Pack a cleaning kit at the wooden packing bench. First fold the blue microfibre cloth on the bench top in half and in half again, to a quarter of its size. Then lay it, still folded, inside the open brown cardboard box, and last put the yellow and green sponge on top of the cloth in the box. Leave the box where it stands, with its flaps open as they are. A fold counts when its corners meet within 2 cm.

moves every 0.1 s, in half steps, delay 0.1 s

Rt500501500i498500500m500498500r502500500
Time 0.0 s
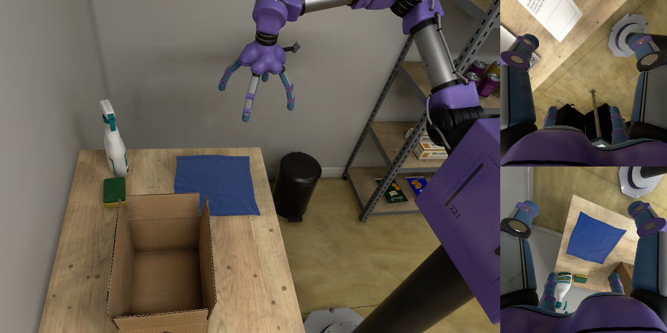C547 R525661478500600500473500404195t500390679i609500679m500609679r391500679 L587661247500600500478500598195t500610679i610500679m500390679r390500679

Rt500505501i492500502m500492502r508500502
Rt500526508i483500505m500483505r517500505
Rt500526507i483500504m500483504r517500504
Rt500526506i483500504m500483504r517500504
Rt500517502i483500503m500483503r517500503
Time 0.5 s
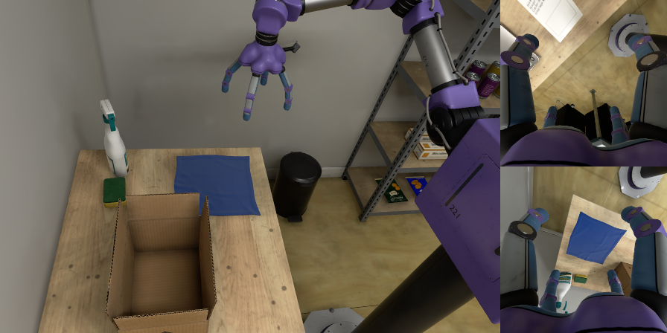C547 R525661478500600500473500404159t500415686i593500683m500593683r407500683 L587661247500600500478500598195t500610679i610500679m500390679r390500679

Rt500513501i483500502m500483502r517500502
Rt500510499i483500501m500483501r517500501
Rt500508499i483500501m500483501r517500501
Rt500508498i483500500m500483500r517500500
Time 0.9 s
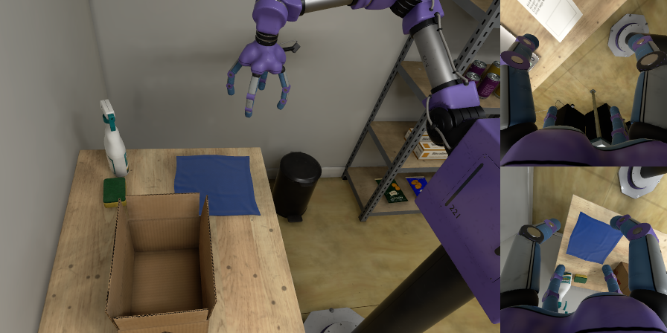C547 R525661478500600500473500404122t500431687i573500686m500573686r427500686 L587661247500600500478500598195t500610679i610500679m500390679r390500679

Rt500509497i483500499m500483499r517500499
Rt500510496i483500498m500483498r517500498
Rt500511496i483500497m500483497r517500497
Rt500511496i483500497m500483497r517500497
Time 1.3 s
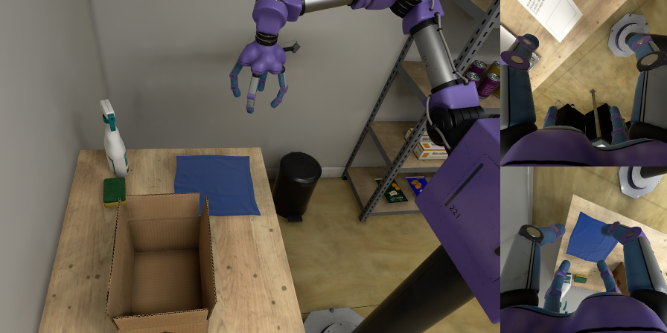C547 R525661478500600500473500404091t500443683i553500685m500553685r447500685 L587661247500600500478500598195t500610679i610500679m500390679r390500679

Rt500508497i484500496m500484496r516500496
R500502500t500504498i485500496m500484495r515500496
R499504499500498500500i489500497m500484495r511500497
R496506498499498501500m500485494
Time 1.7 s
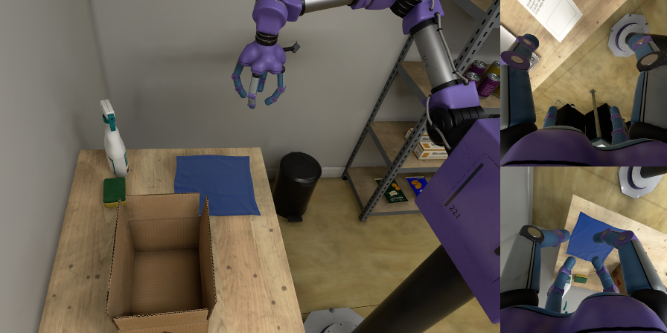C547 R525661478500600500473500404062t500452679i534500680m500534680r466500680 L587661247500600500478500598195t500610679i610500679m500390679r390500679

R494506497500496503500m500485493
R492510497498494504500m500485493
R492512494498494504500m500486492
R490514495497494503500m500486492
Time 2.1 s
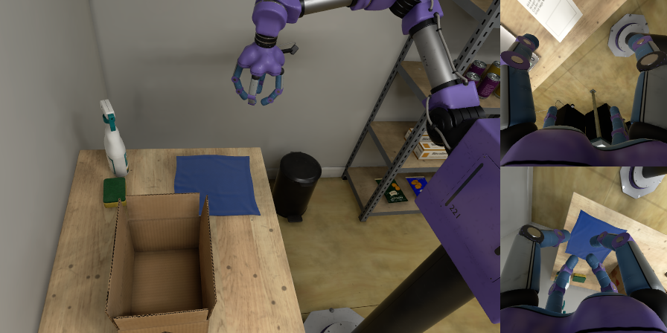C547 R523663478498600499476499403044t500452679i530500679m500516672r470500679 L588661247500600500478500598195t500610679i610500679m500390679r390500679

R489516494498492504500m500487491
R488518492497492506500m500487490
R486520491497492506500m500488490
R485522490497490506500m500488489
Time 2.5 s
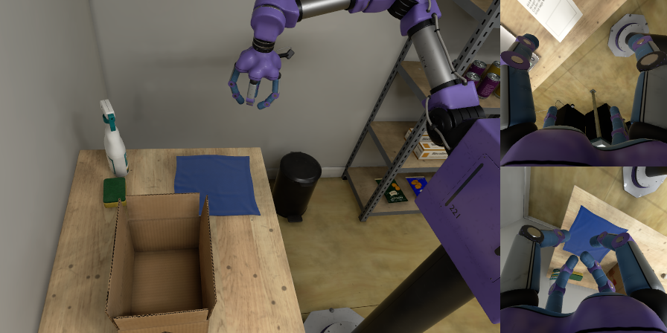C547 R521667476495600497482496402028t500453679i530500679m500500661r470500679 L587661247500600500478500598195t500610679i610500679m500390679r390500679

R483524488496488507500m500489489
R485526487497488508500m500490489
R482528487495488510500m500490488
R482530484495486510500m500491488
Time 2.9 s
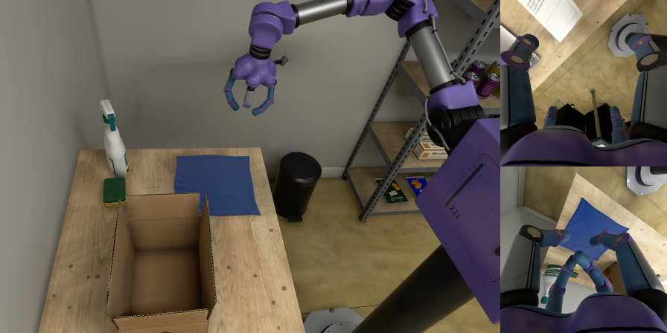C547 R517672473491599494490493401015t500453679i530500679m500487648r470500679 L588661247500600500478500598195t500610679i610500679m500390679r390500679

R481530482495486510500m500492488
R479532481494486511500m500492487
R479532481492486512500m500493487
R480532478492486512500m500495489
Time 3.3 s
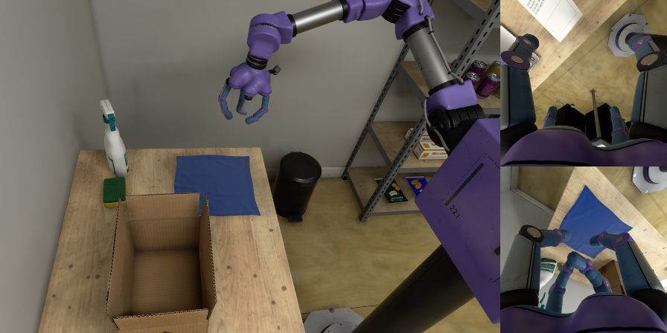C547 R513679469485598489502489401005t500453679i530500679m500477633r470500679 L587661247500600500478500598195t500610679i610500679m500390679r390500679

R480534478494486514500m500497491
R480536475494484514500m500499493
R478534474492484515500m500500494
R478534474491486517500m500500495
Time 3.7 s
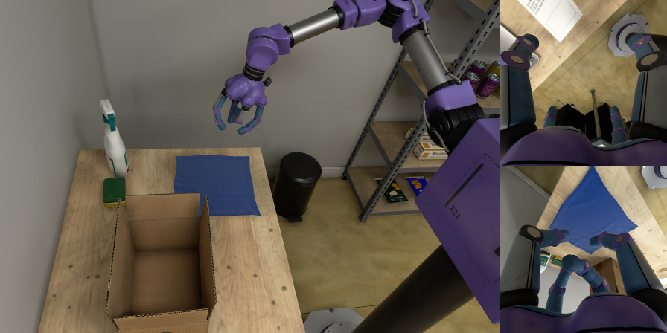C547 R508686464477596482514485402001t500453679i530500679m500473622r470500679 L588661247500600500478500598195t500610679i610500679m500390679r390500679

R478534471492486518500m500501495
R481534471492486518500m500501495
R480532470491486519500m500501495
R480532470491486519500
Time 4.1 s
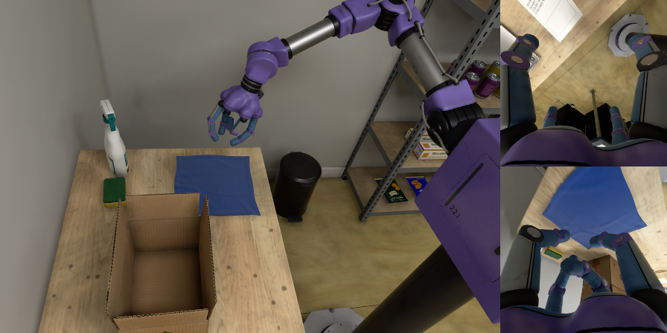C547 R503693458468591474526482405002t500453679i530500679m500474616r470500679 L587661247500600500478500598195t500610679i610500679m500390679r390500679

R481532471489488521500
R483528470491488522500
R484526471492488524500
R484526471492490524500
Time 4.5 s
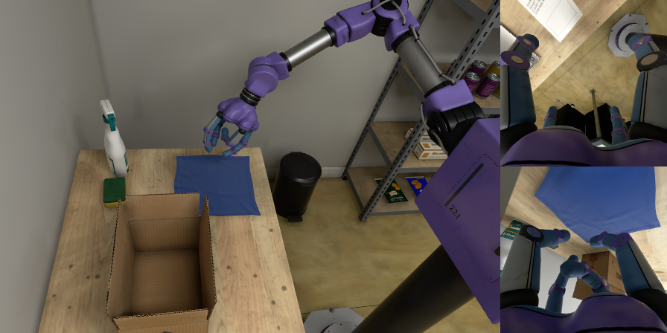C547 R499699451458583465538481410002t500453679i530500679m500474613r470500679 L588661247500600500478500598195t500610679i610500679m500390679r390500679

R484526471491492525500
R485522475491494525500
R487520477491494525500
R488518478493494525500
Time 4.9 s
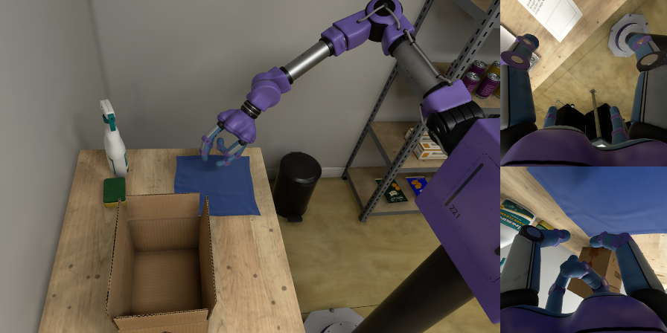C547 R496704445446573457547483413002t500453679i530500679m500474613r470500679 L587661247500600500478500598195t500610679i610500679m500390679r390500679

R491518481495496527500
R492514486493500528500
R493510490491502528500
R493502490489504527500
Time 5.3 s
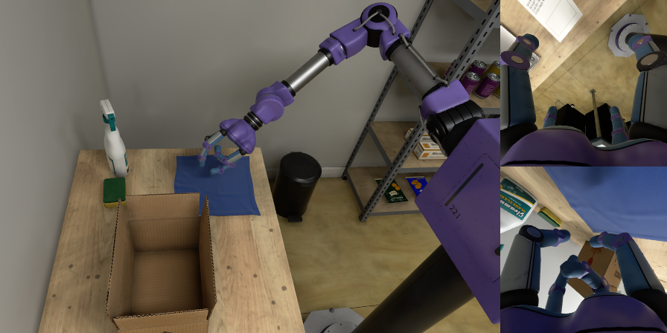C547 R493706441434559453551489415002t500453679i530500679m500474613r470500679 L588661247500600500478500598195t500610679i610500679m500390679r390500679

R495494491485510525500
R495480494477516525500
R494466497467522523500
R496450498454526521500
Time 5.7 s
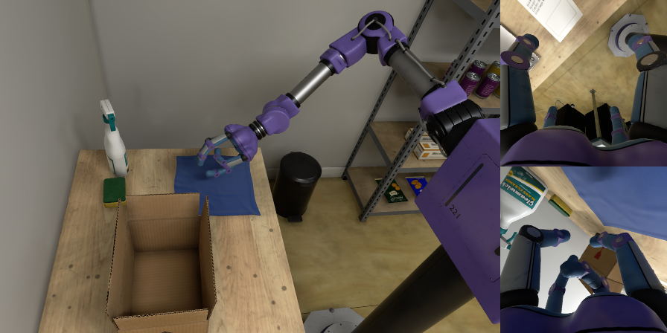C547 R491703440421539453546486412002t500453679i530500679m500474613r470500679 L587661247500600500478500598195t500610679i610500679m500390679r390500679

R499436501444528519500
R501426507437528520500
R507420513433526522500
R514418517431526523500
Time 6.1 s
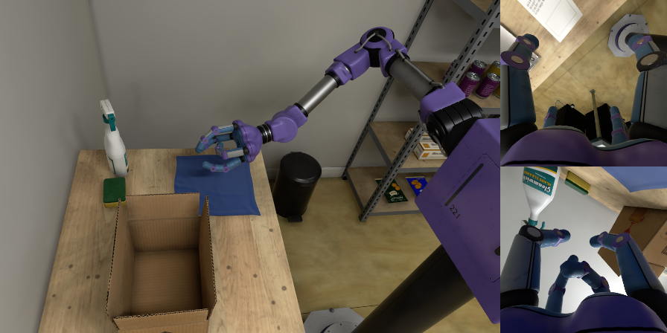C547 R491688441409509460532456416002t500453679i530500679m500474613r470500679 L588661247500600500478500598195t500610679i610500679m500390679r390500679

R519416523431524523500
R527418532430522524500
R534420539428520526500
R538420544424520527500
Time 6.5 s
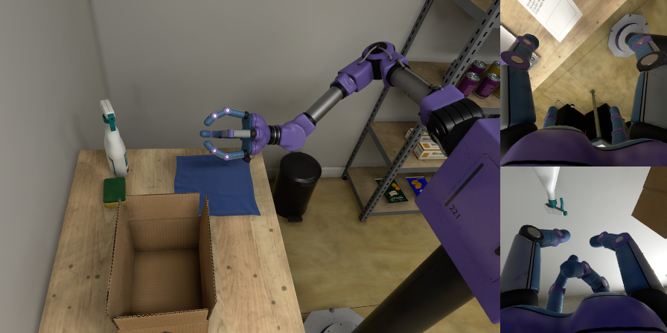C547 R494670447404479480529424442002t500453679i530500679m500474613r470500679 L587661247500600500478500598195t500610679i610500679m500390679r390500679

R535424541424518521500
R522442529433516508500
R504464513451510494500
R494480508464508487500
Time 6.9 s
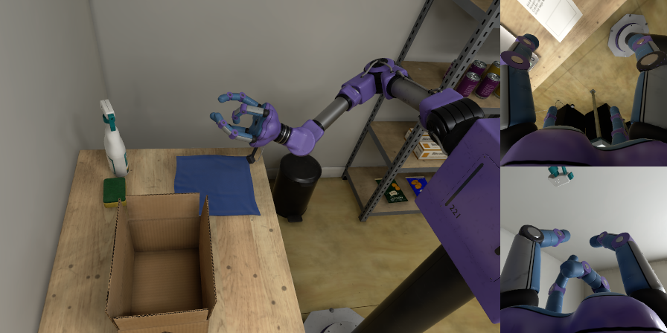C547 R500657455406467507531407480002t500453679i530500679m500474613r470500679 L587661247500600500478500598195t500610679i610500679m500390679r390500679

R491490514471510486500
R493496525474514486500
R496500537474518486500
R500504544474522486500
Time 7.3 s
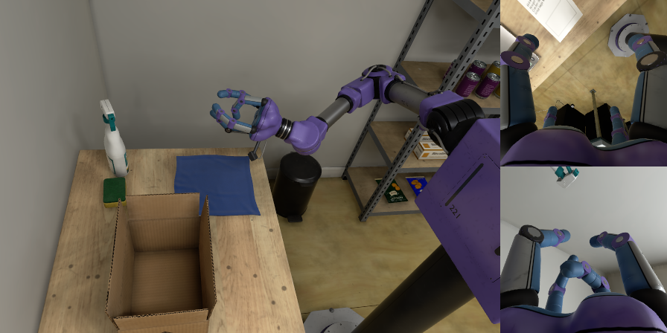C547 R498655460404479520521402499002t500453679i530500679m500474613r470500679 L587661247500600500478500598195t500610679i610500679m500390679r390500679

R506510544475524485500
R508516541477524484500
R512520536478522482500
R515522530479520481500
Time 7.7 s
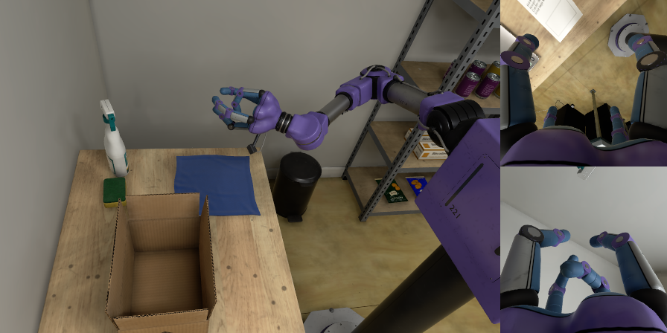C547 R499659469408495538511402514002t500453679i530500679m500474613r470500679 L587661247500600500478500598195t500610679i610500679m500390679r390500679

R515522525481518480500
R518522519481518480500
R521524513482516478500
R522524509484514477500
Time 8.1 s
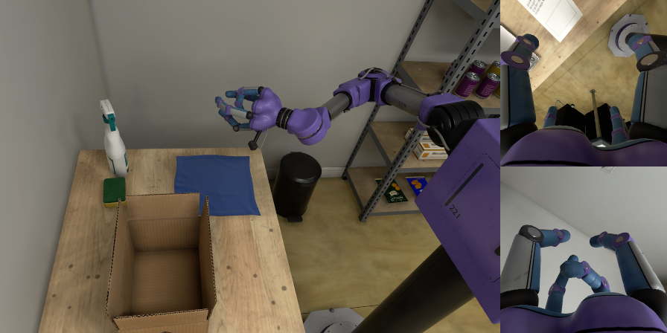C547 R503664474414515549499404527002t500453679i530500679m500474613r470500679 L587661247500600500478500598195t500610679i610500679m500390679r390500679

R521524508487512477500
R520526506488510476500
R518530508490508474500
R515534510491508473500
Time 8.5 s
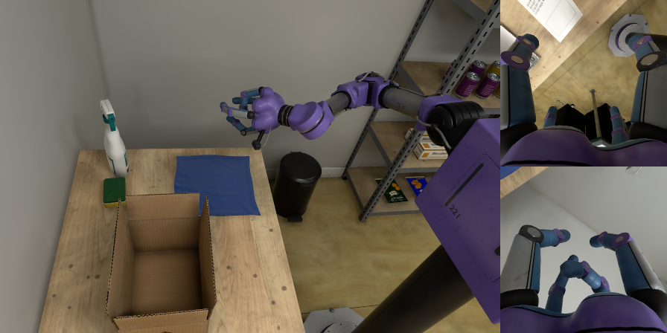C547 R508670475422534552485408537002t500453679i530500679m500474613r470500679 L587661247500600500478500598195t500610679i610500679m500390679r390500679

R511538515490508471500
R506542519488506470500
R506544521490506469500
R506546521490506469500
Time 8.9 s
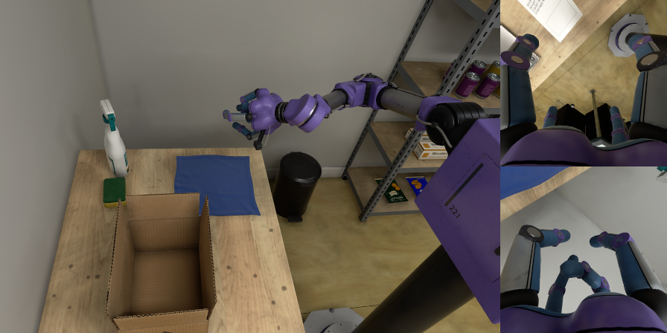C547 R510679479433553553469416544002t500453679i530500679m500474613r470500679 L587661247500600500478500598195t500610679i610500679m500390679r390500679

R506544519488504470500
R508542517487504471500
R508538514487504471500
R508536512487502471500
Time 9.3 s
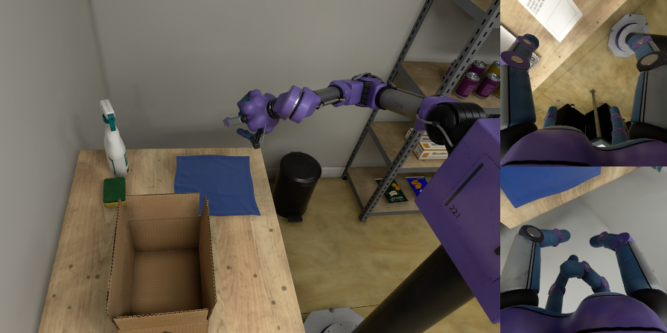C547 R512689482448570549453429552002t500453679i530500679m500474613r470500679 L588661247500600500478500598195t500610679i610500679m500390679r390500679

R510532510487500474500
R512528508485500475500
R511526503487500477500
R510522502485498478500
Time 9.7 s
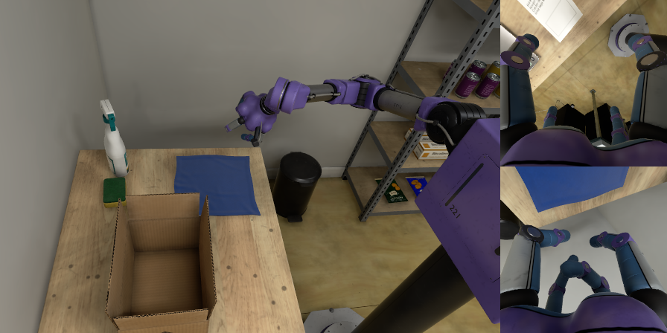C547 R515697484463583541441445559002t500453679i530500679m500474613r470500679 L588661247500600500478500598195t500610679i610500679m500390679r390500679

R511520500485498478500
R511516500485498481500
R510514496486498483500
R510512496486496483500
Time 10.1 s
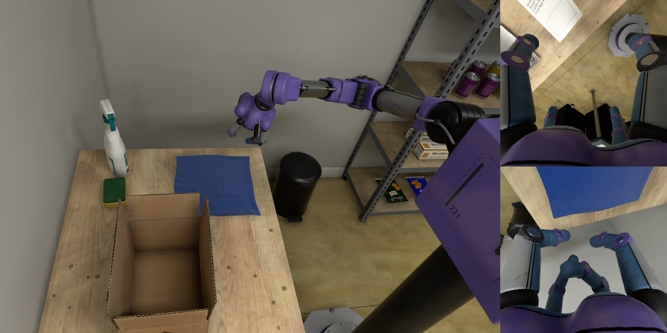C547 R518701483475592531433460563002t500453679i530500679m500474613r470500679 L587661247500600500478500598195t500610679i610500679m500390679r390500679

R509510495485496484500
R509508495486496485500
R507506496488496487500
R506504495488496487500
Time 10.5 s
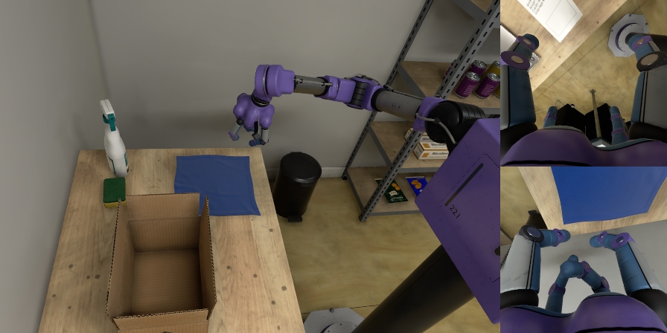C547 R520703482485596521427474564002t500453679i530500679m500474613r470500679 L588661247500600500478500598195t500610679i610500679m500390679r390500679

R507504493488496490500
R507504493489496491500
R507502496489496491500
R506500495489496491500
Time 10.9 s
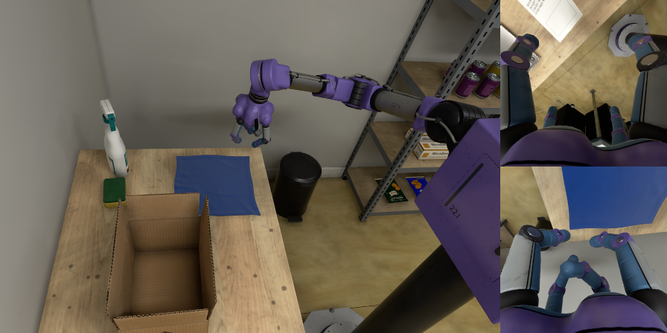C547 R522704480492599512424486563002t500453679i530500679m500474613r470500679 L588661247500600500478500598195t500610679i610500679m500390679r390500679

R504500496490498493500
R503500494492498494500
R503500494493498496500
R503500497493496496500
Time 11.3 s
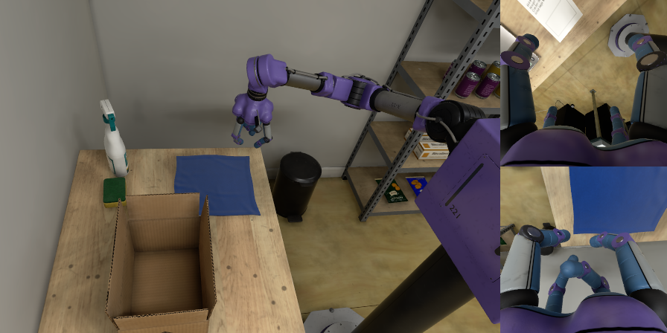C547 R523704479497600505422494562002t500453679i530500679m500474613r470500679 L587661247500600500478500598195t500610679i610500679m500390679r390500679

R503498497493496496500
hold
R503500497497500497500
R503500497497500497500
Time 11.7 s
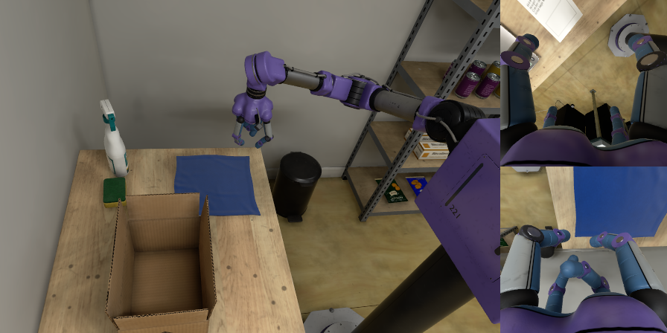C547 R523704478499600502421498561002t500453679i530500679m500474613r470500679 L587661247500600500478500598195t500610679i610500679m500390679r390500679

hold
hold
hold
Rt500513501
Rt500510503
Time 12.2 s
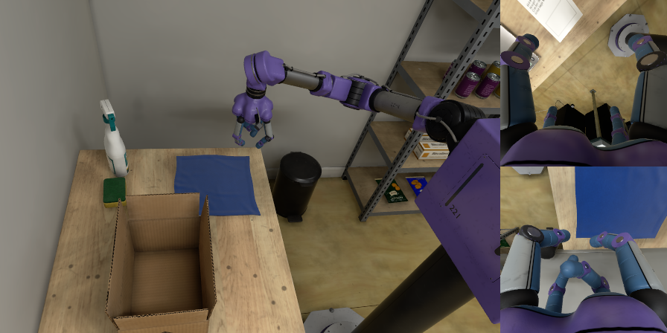C547 R523704478500600500420500561002t500453679i530500679m500474613r470500679 L587661247500600500478500598195t500610679i610500679m500390679r390500679

Rt500514500
Rt500522493
Rt500524491
Rt500522490
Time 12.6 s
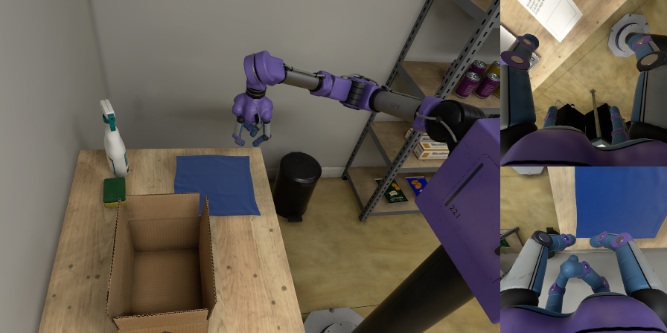C547 R523704478500600501420500561000t500475677i530500679m500474613r470500679 L587661247500600500478500598195t500610679i610500679m500390679r390500679

Rt500519490
Rt500518490
Rt500517490
Rt500516490
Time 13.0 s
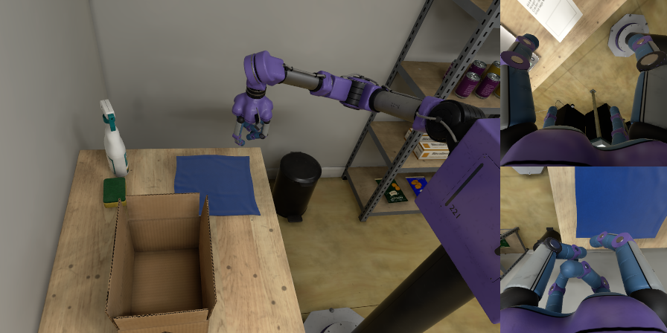C547 R523704478500600501420500561000t500501665i530500679m500474613r470500679 L587661247500600500478500598195t500610679i610500679m500390679r390500679

Rt500515489
Rt500515488
R500506500t500515486
R500534500t500514483
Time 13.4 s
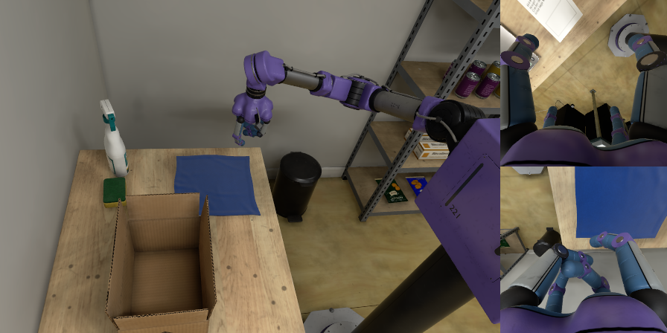C547 R523704478500600501420500561000t500515656i530500679m500476614r470500679 L587661247500600500478500598195t500610679i610500679m500390679r390500679

R500564500t500511488
R500582500t500509489
R499578499t500508489
R500548500499498501500t500508489
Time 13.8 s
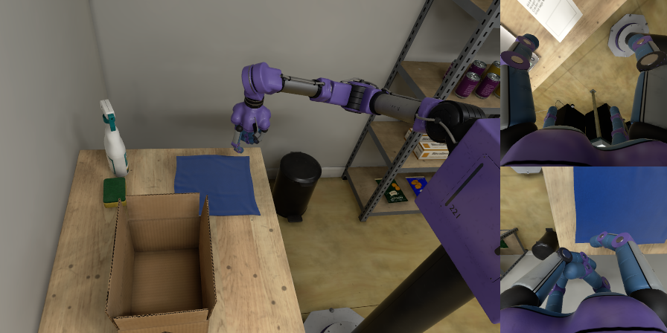C547 R523717478500600501420500561000t500519651i530500679m500478613r470500679 L587661247500600500478500598195t500610679i610500679m500390679r390500679

Rt500508489
Rt500509489
Rt500509488
R500504500
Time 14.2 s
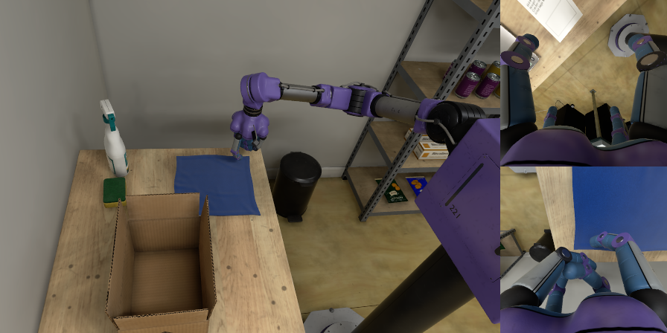C547 R523721478500600500420500560000t500519649i530500679m500477613r470500679 L587661247500600500478500598195t500610679i610500679m500390679r390500679

R499526501t500509489
R497548500499500499500
R497548500497502497500t500509490
R499534499
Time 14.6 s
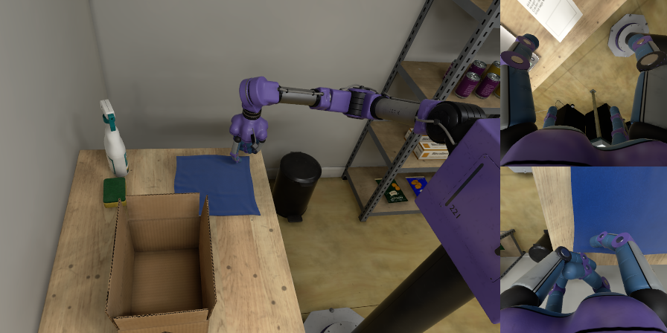C547 R523728478501600499420501560000t500519651i530500679m500477612r470500679 L587661247500600500478500598195t500610679i610500679m500390679r390500679

R500518500
hold
Rt500509488
Rt500509488
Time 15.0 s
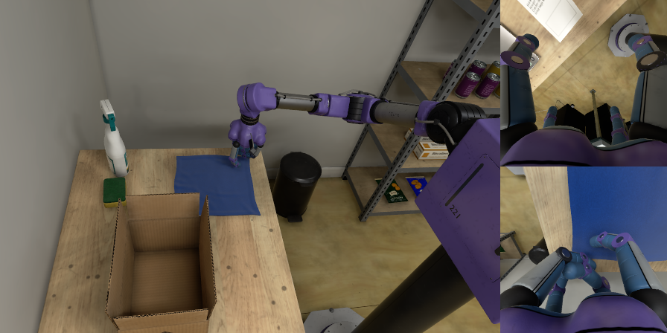C547 R523731478501600499420502561000t500519649i530500679m500477612r471500679 L588661247500600500478500598195t500610679i610500679m500390679r390500679

Ri493500500r507500500
hold
Ri493500500r507500500
Rt500509489i493500500r507500500
Rt500509490i493500500r507500500
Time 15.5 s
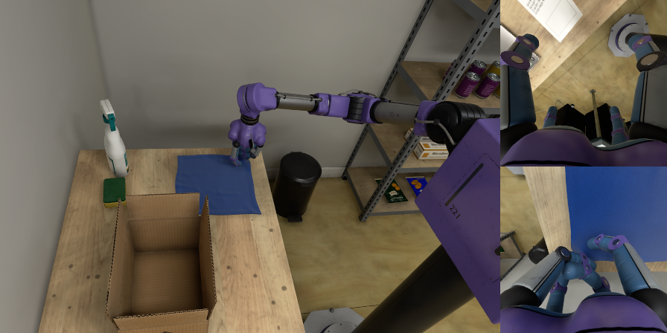C547 R523731478501600499420502561000t500519650i522500679m500477612r478500679 L588661247500600500478500598195t500610679i610500679m500390679r390500679

Ri493500499r507500499
Ri493500499r507500499
Rt500509488i493500499r507500499
Ri492500499r507500499
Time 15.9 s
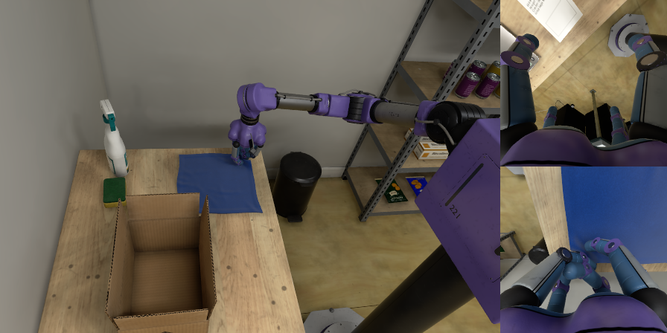C547 R523731478501600499420502561000t500519649i514500679m500478613r487500678 L588661247500600500478500598195t500610679i610500679m500390679r390500679

Ri491500497r508500498
Rt500509488
hold
Rt500509489
R497498500501504499500t500509490
R490480498501516499500t500509489
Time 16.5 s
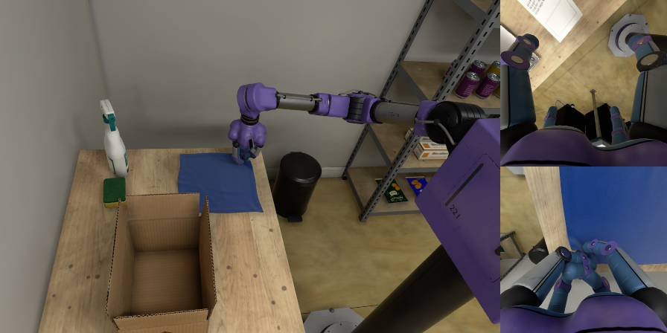C547 R523731478501600499421502561000t500519649i512500679m500477612r489500679 L588661247500600500478500598195t500610679i610500679m500390679r390500679

R480460499500530500500t500508489
R472450499501536501500
R465450497501538501500t500508489
R459454494500538503500t500509488
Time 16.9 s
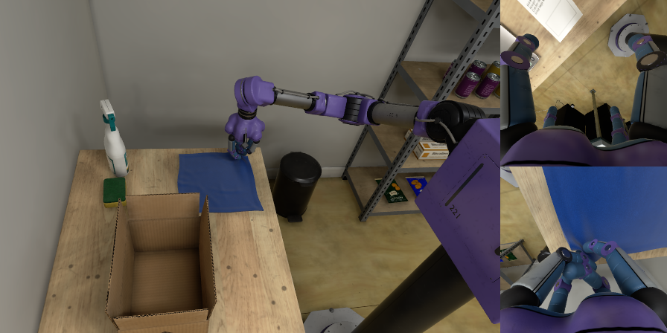C547 R518722477501600499435501576000t500519648i512500679m500477612r489500679 L588661247500600500478500598195t500610679i610500679m500390679r390500679

R455458496500536503500
R452464496500536503500t500509489
R448470494500538503500t500509490
R445478494500538503500t500509490
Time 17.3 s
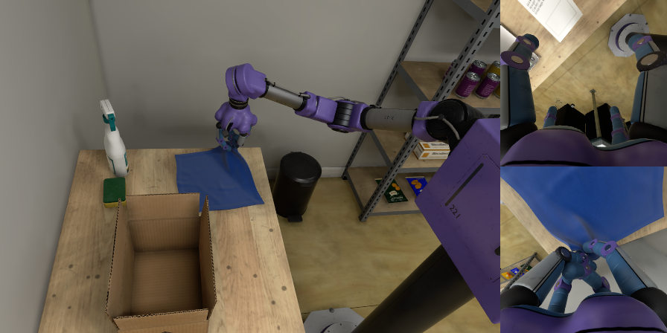C547 R508714477499600498459501591000t500519649i512499679m500477612r490501679 L587661247500600500478500598195t500610679i610500679m500390679r390500679

R444484495500536503500
R444492495500536503500t500508489
R444498495500538503500
R445506494501538501500t500508489
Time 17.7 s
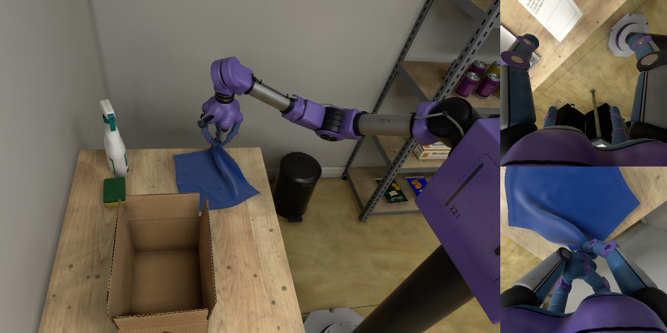C547 R496711476497600497485502599000t500519648i512499679m500477612r490501679 L588661247500600500478500598195t500610679i610500679m500390679r390500679

R448512494501536501500t500509488r505499497
R451518494501536501500
R452524496501538499500t500509489
R455534496501536499500t500509490
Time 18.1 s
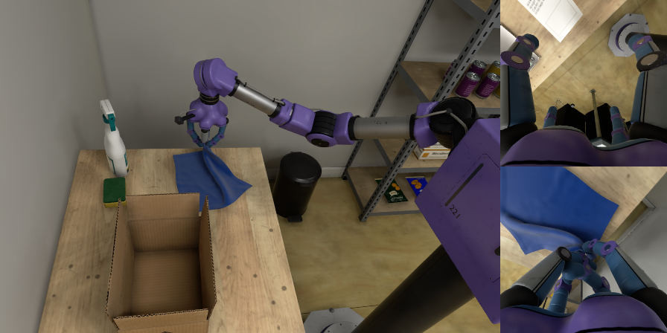C547 R485714474498600498513503599000t500519648i512498679m500477612r490502678 L588661247500600500478500598195t500610679i610500679m500390679r390500679

R459540497503534500500t500509490
R470544500503534500500
R483542499503530500500t500508489
R493528501503518500500
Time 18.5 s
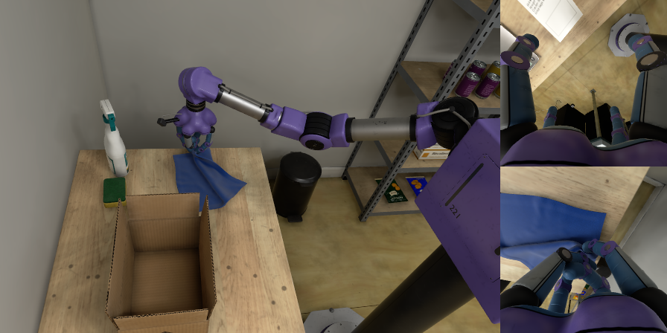C547 R478722474500600499538501593000t500519649i512498679m500478612r490502678 L587661247500600500478500598195t500610679i610500679m500390679r390500679

R499510501501506501500t500508489
R499502501t500509488
hold
Rt500509489
